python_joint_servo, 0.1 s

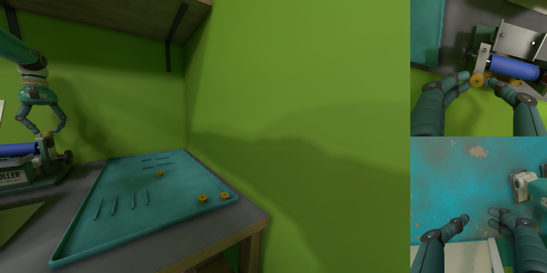R joints -1 34 -76 53 -31 -19 37, -83 -336 347, 0 0 -100, 34 94 0, 33, tips 0 -26 146, 12 24 147, -12 24 147. L joints 108 127 -123 46 -60 83 110, 99 826 977, 0 0 -100, -100 8 0, 32, tips 0 26 145, 12 -24 146, -12 -24 146. Torso joints 448. Base. Head 46 11. Camera 170 67 1045, 68 70 -19, 72 -70 0
right.servo_j([-0.020, 0.595, -1.322, 0.928, -0.535, -0.325, 0.647])
right.gripper.move(0.033)
right.move_thumb(0.000, -0.026, 0.146)
right.move_index(0.012, 0.024, 0.147)
right.move_middle(-0.012, 0.024, 0.147)
left.servo_j([1.888, 2.220, -2.145, 0.796, -1.055, 1.447, 1.918])
left.gripper.move(0.032)
left.move_thumb(0.000, 0.026, 0.145)
left.move_index(0.012, -0.024, 0.146)
left.move_middle(-0.012, -0.024, 0.146)
torso.move(0.448)
base.move(0.000, 0.000, 0.000)
head.move(0.801, 0.192)

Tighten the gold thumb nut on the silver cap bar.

right.servo_j([-0.021, 0.591, -1.322, 0.920, -0.537, -0.322, 0.648])
left.servo_j([1.829, 2.214, -2.135, 0.813, -1.013, 1.425, 2.414])
left.move_thumb(0.000, 0.025, 0.145)
left.move_middle(-0.012, -0.023, 0.146)
torso.move(0.449)
head.move(0.801, 0.191)
